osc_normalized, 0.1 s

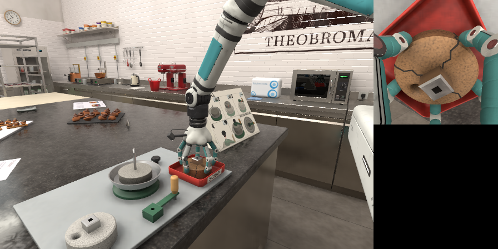R 589 -193 50, 0 0 -100, -15 -99 0, 103, tips 0 -60 147, 56 -19 148, 36 48 147, -35 47 147, -55 -18 147. Camera 229 457 411, 51 -82 -27, -85 -53 -1

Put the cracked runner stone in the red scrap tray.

[0.000, 0.000, 0.000, 0.000, 0.000, 0.000, -0.12, 0.000, -0.069, 0.003, 0.069, -0.012, 0.006, 0.047, 0.056, 0.004, -0.051, 0.061, 0.004, -0.071, -0.022, 0.006]
